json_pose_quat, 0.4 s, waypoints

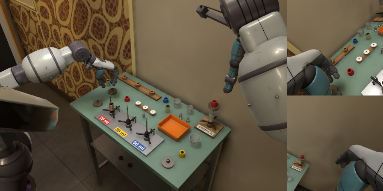R 678 -143 545, 0 0 -100, 100 0 0, 119, tips 21 -13 152, 30 130 154, 6 130 155. L 680 575 128, -1 0 -100, -99 14 1, 34, tips 21 -31 153, 34 -85 155, 9 -85 155. Base. Camera 120 -387 934, 50 59 -63, 75 -66 -2
{"right": {"position": [0.678, -0.143, 0.545], "rotation": [0.000, -0.707, -0.707, 0.000], "gripper": 0.119, "thumb": [0.021, -0.013, 0.152], "index": [0.030, 0.130, 0.154], "middle": [0.006, 0.130, 0.155]}, "left": {"position": [0.680, 0.575, 0.128], "rotation": [0.004, 0.654, -0.756, -0.002], "gripper": 0.034, "thumb": [0.021, -0.031, 0.153], "index": [0.034, -0.085, 0.155], "middle": [0.009, -0.085, 0.155]}, "base": [0.000, 0.000, 0.000]}

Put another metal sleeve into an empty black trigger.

{"right": {"position": [0.678, -0.143, 0.544], "rotation": [0.001, -0.707, -0.707, 0.000]}, "left": {"position": [0.759, 0.717, 0.087], "rotation": [0.004, 0.708, -0.706, -0.004], "thumb": [0.021, -0.030, 0.153], "index": [0.033, -0.085, 0.155], "middle": [0.008, -0.085, 0.155]}}
